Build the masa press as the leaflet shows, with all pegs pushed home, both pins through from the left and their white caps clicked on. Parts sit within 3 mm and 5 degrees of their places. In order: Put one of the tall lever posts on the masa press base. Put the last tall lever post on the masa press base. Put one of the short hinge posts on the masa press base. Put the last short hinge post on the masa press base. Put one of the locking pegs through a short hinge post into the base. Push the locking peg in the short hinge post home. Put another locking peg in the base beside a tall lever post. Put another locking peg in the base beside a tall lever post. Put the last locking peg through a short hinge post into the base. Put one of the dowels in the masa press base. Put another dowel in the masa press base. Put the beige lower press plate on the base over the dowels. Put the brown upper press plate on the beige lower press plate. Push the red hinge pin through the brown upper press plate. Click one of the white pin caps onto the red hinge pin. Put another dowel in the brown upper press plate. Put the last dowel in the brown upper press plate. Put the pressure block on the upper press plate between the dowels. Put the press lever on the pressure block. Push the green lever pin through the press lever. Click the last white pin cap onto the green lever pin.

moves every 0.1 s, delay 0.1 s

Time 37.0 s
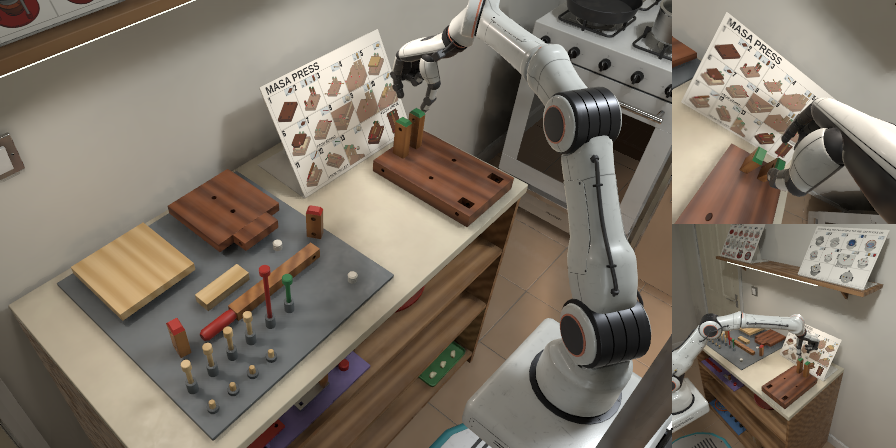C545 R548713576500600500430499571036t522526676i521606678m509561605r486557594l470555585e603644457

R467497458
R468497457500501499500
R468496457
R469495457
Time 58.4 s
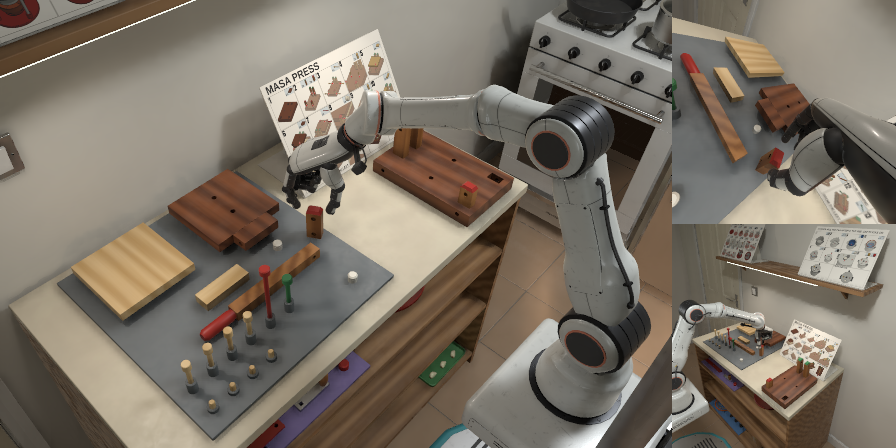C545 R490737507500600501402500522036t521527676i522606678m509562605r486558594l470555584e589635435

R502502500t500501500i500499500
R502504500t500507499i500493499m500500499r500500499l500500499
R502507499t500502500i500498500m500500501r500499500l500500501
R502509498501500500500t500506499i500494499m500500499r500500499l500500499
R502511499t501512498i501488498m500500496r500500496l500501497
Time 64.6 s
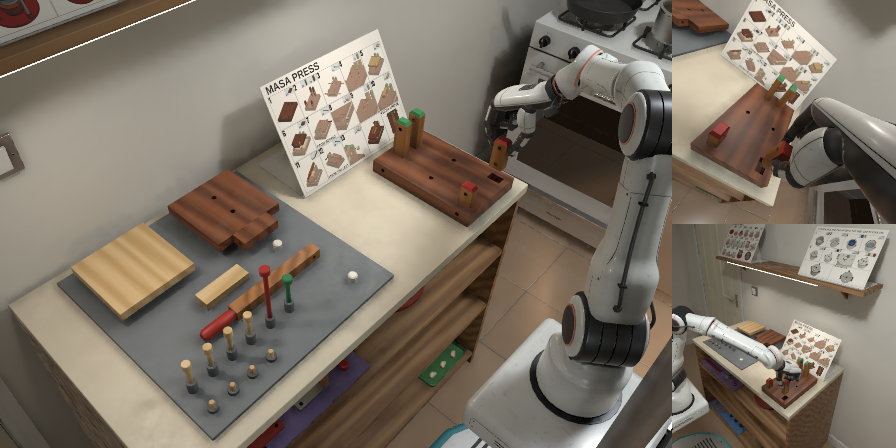C545 R606732552499600501427498568014t521543676i521594678m509564589r486560579l469560572e622631438

R498511499
Rt501523493i504476493r500501500
hold
R500499498
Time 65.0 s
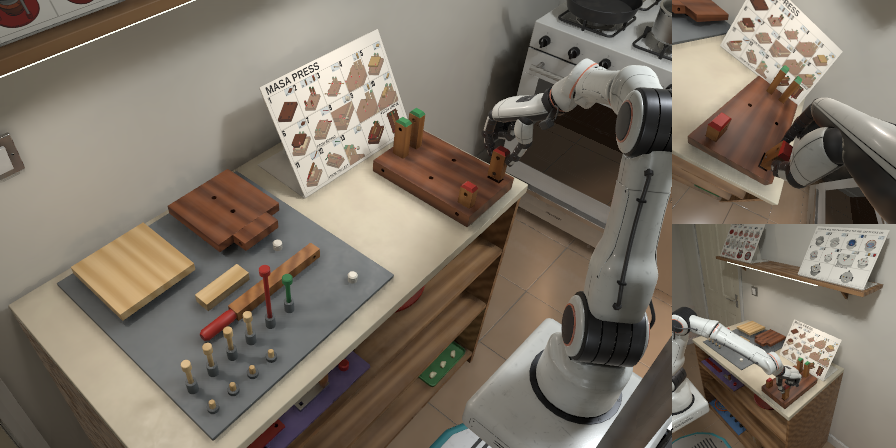C545 R606736552500600502427499569014t521543676i521594678m509564589r486561580l469560572e622632438

hold
R500500498
R500500497501500500500
R500500497
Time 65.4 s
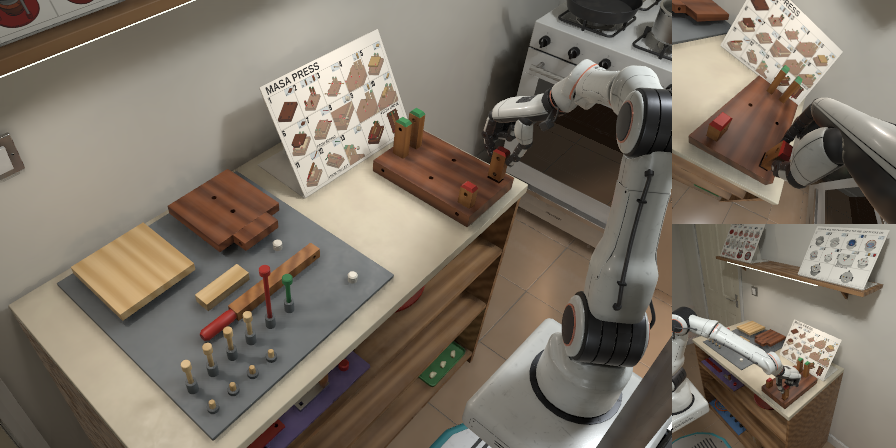C545 R606737551500600502427498569014t521543676i521594678m509564589r486561580l469560572e622631438

hold
R500501499
R500503499
R500504499
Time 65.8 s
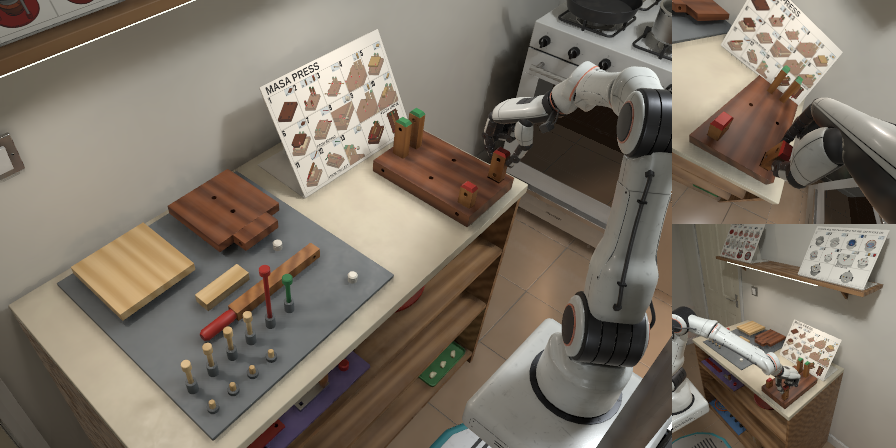C545 R606738551500600503427498569014t521543676i521594678m509564589r486561580l469560572e622631438

R500504499
R500504499
R500504498
R500502498
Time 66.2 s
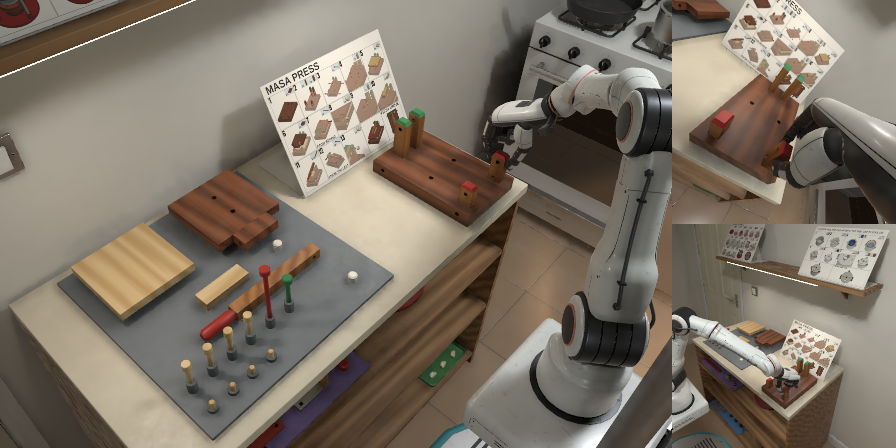C545 R606740551500600503427498569014t521543676i521594678m509564589r486561580l469560572e622632438

hold
hold
R500500499
R500502499
R500504500
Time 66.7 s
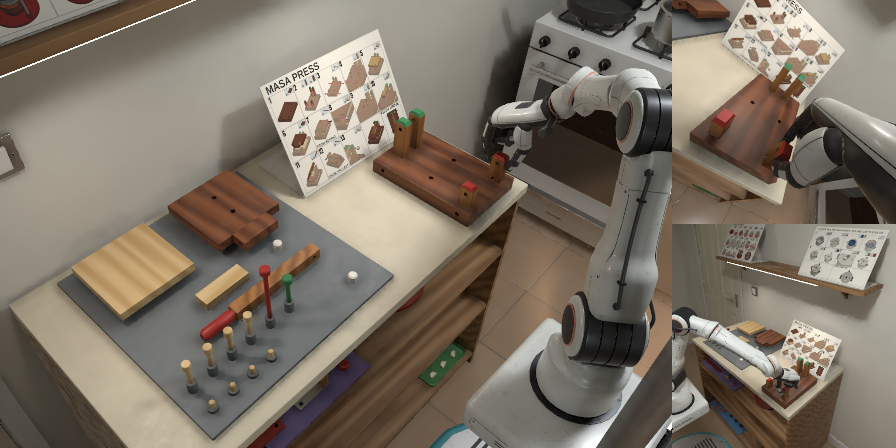C545 R606740551500600503427498569014t521543676i521594678m509564589r486561580l469560572e622632439

R500505500
R500506499
R500506499
R500506499
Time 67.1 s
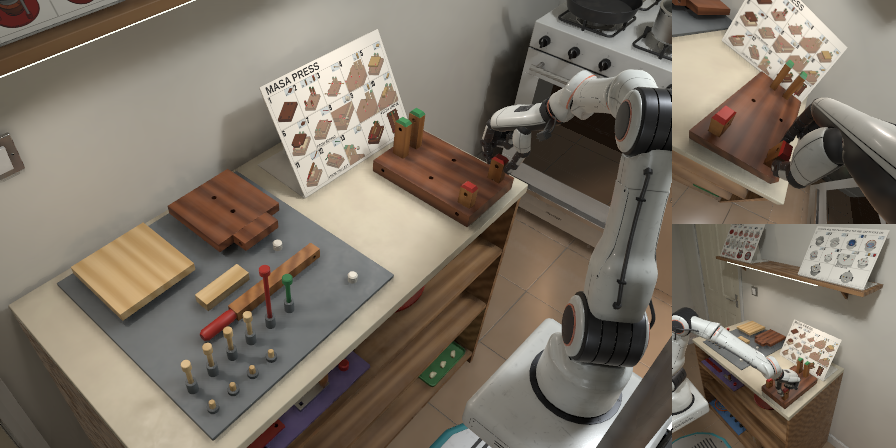C545 R606743551500600503427498569014t521543676i521594678m509564589r486561580l469560572e622632440

R500506499
R500504499
R500502499
R500501498
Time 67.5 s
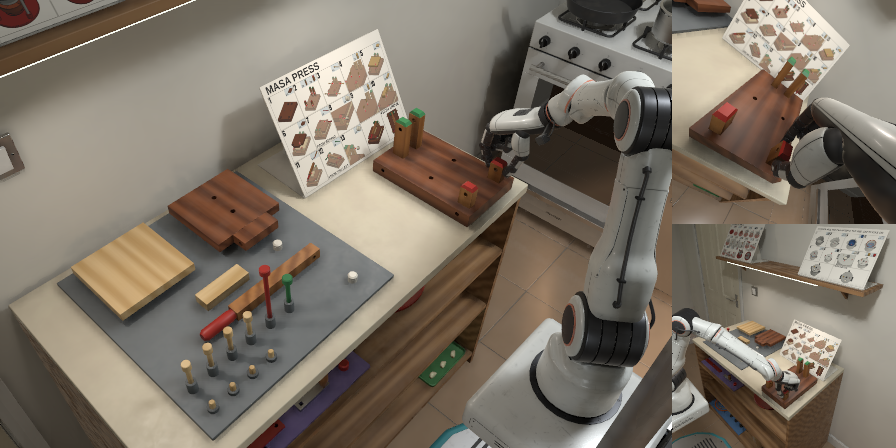C545 R606745551500600503427498569014t521543676i521594678m509564589r486561580l469560572e622633441

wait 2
Rt502517495i503482495
Rt501506499i501494499
Rt500499500i500501500
Rt500499500i500501500
Rt500498500i500501500
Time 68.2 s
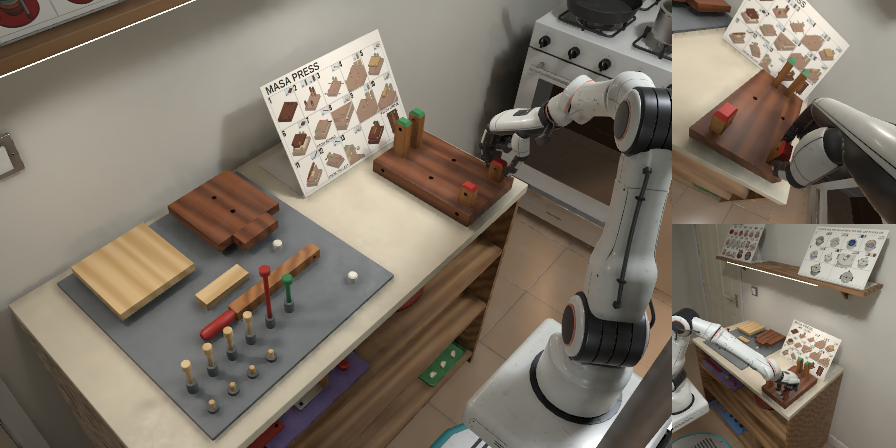C545 R606745551500600503427498569017t521542676i521596678m509564589r486561580l469560572e622633441

Rt500498500i500501500
Rt500492500i500505500m500499503r500499502l500499502
Rt500491500i500508500m500499508r500500505
Ri500506500m500497510r500498505l501497507
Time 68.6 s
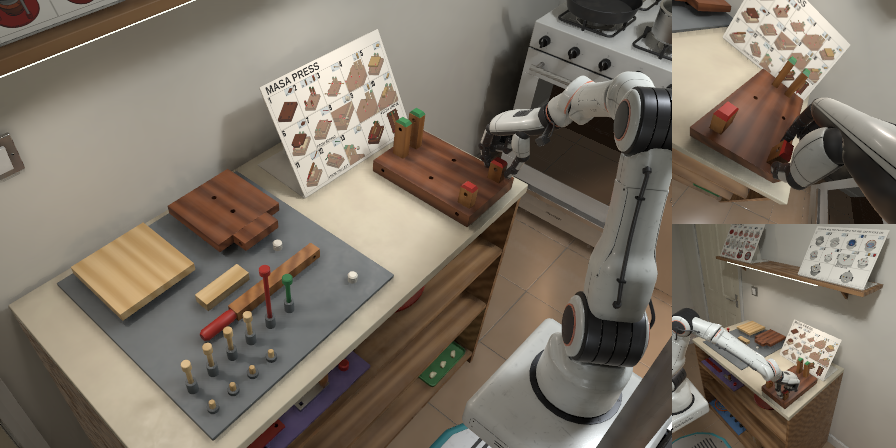C545 R606746551500600503427498569024t520536676i521600678m509563591r486560581l469559573e622633441

Rt501496500i500501500m500499510r500497509l502496506
Ri500498500m500500508r500498507l501498507
Rm500500503r500499507l501499505
R500498500m500500503r500500503l500501504
